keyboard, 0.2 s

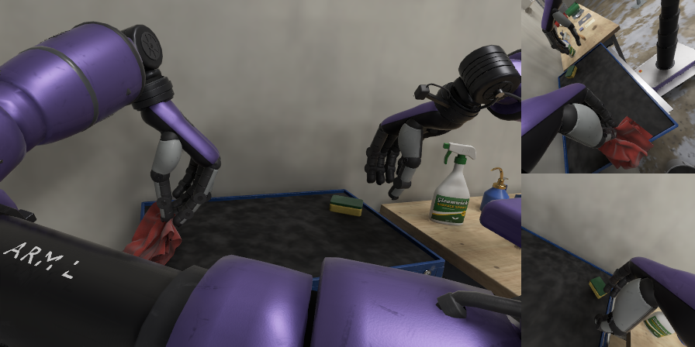R 341 290 839, -15 99 3, -22 -6 97, 67, tips 26 35 218, 36 128 219, 7 128 219, -22 130 213, -48 133 191. L -172 331 680, -25 96 -9, -91 -27 -30, 0, tips 26 -71 217, 37 -95 220, 7 -89 219, -22 -88 212, -49 -92 191. Camera 431, 2 32 95, 100 -5 0

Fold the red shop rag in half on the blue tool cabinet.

R> a16 r4 s7 i1 e3 j7 x18 thumb 0 6 0 index 0 -9 0 middle 0 -9 0 ring 0 -9 0 little 0 -9 0 L> d12 r33 w8 q2
